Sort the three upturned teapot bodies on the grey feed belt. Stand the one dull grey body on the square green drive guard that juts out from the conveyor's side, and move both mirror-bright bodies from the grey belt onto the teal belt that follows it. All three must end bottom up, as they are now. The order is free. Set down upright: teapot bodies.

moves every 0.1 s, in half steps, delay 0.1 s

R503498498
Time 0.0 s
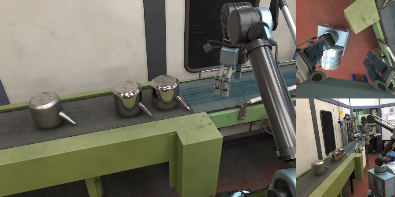C534 R565626456501600496551503586120

R503504510
R497512527501500502495
R489524553502500503500
R480536574502500506485
R475546591503500508500
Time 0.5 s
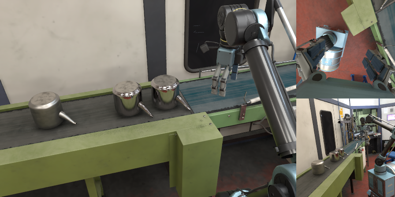C534 R563630463499600497551503586113

R474548596506500508481
R474546596507500510500
R475548598506500511488
R475548601506500511500
R475550601507500510500
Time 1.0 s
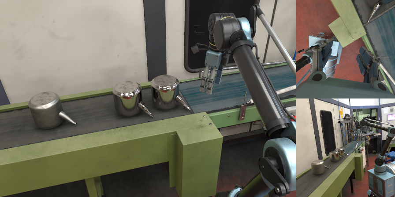C534 R555643488492600501551504586080

R474548599508500511500
R471548599508500511500
R471548599507500510500
R474548599507500510500
R476546595507500510500
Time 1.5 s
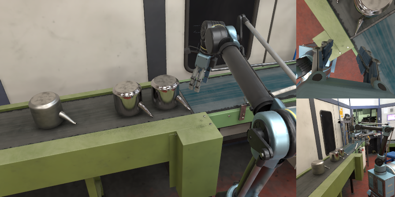C534 R548656514484599506551503586080

R478544588506500508500
R480536574505500506500
R486526555
R494514532
R500504513501500502500
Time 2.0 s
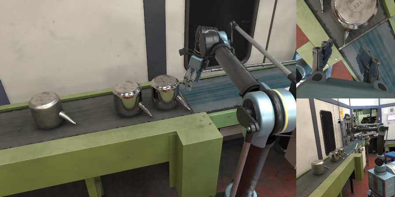C534 R543666533479597509550503586080

hold
hold
hold
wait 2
R506496498
hold
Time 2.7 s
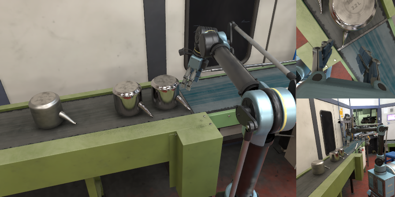C534 R542666534478597509550503586080

hold
hold
R496514501
R490532503500500500489
R482554506
R477570509500500500473
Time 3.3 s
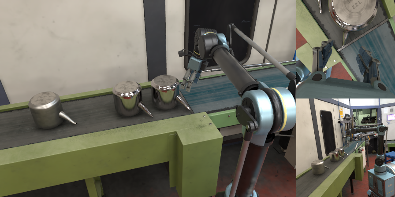C534 R542669534478597509551503586079

R473582510
R474588509500500500491
R479584508
R482574509
R488554507
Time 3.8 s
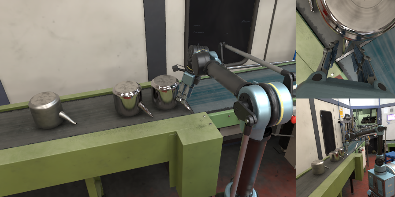C534 R535690537478597509550503586049

R492540506500500500489
R497528502
R498520501500500500490
R497514502
R495510504
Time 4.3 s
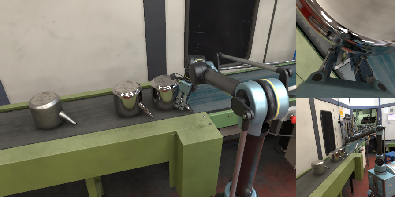C534 R533700538478597510551503586031

hold
R497504502500498500470
hold
hold
hold
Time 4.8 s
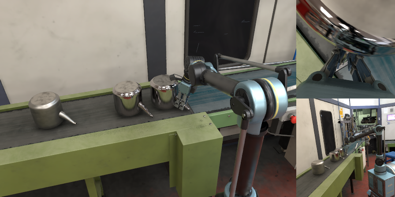C534 R532702538479597510550503586019

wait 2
R502490499
R502480499
R503468500
R502460499
R503458498
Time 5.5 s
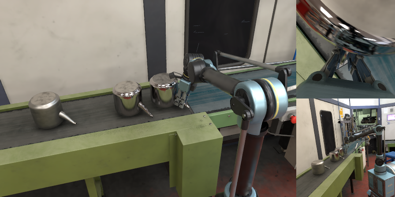C534 R532698538479597509550503587019

R502464496
R503478498
hold
hold
hold
R517496510502500503500
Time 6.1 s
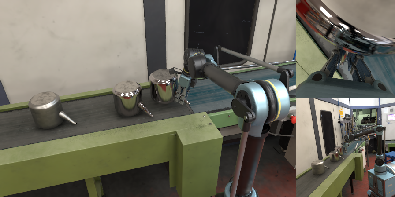C534 R532693538479597509550503587019

R534494519
R557496533501502504500
R572496544
R588498552
R597496550
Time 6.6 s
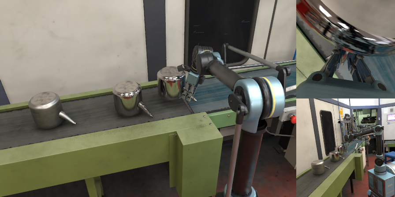C534 R544693546478597509551504586019

R604494550503500500500
R606494549
R605498547
R603500545
R605498544
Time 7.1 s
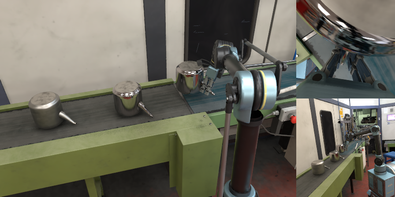C534 R570693558478597509550503586019

R607496540
R611498535
R611500532
R611498529
R612494524
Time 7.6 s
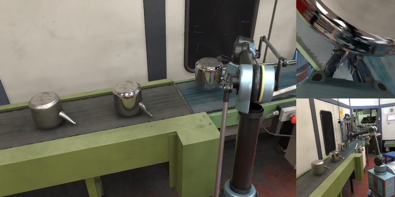C534 R597693567478597509550503586019

R613492518
R612494514
R610500511
R605506507
R584520502
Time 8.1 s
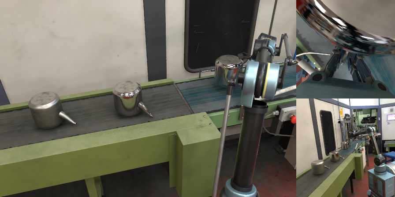C534 R625693571478597510550503586019

R559532499
R530538497
R513534498
R502518499
hold
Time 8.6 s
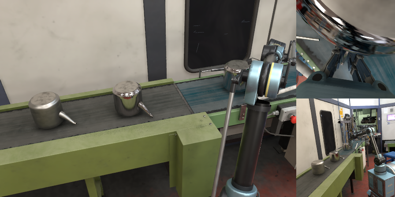C534 R636702571478597510551503586020

hold
hold
R502498499
hold
R500500500
hold
hold
R502496499
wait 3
R502500499500500500520
hold
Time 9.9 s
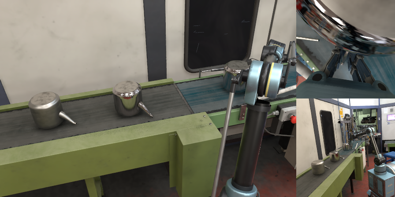C534 R636702571478597510551503586019

hold
hold
hold
hold
R508482497
R512462493
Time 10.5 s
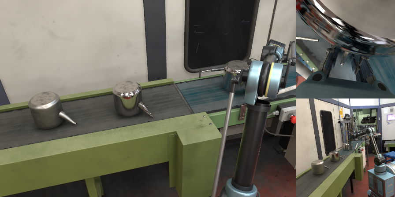C534 R636702571478597510551503586040

R517436490
R520416490
R520398487
R517392482500500500511
R498392474
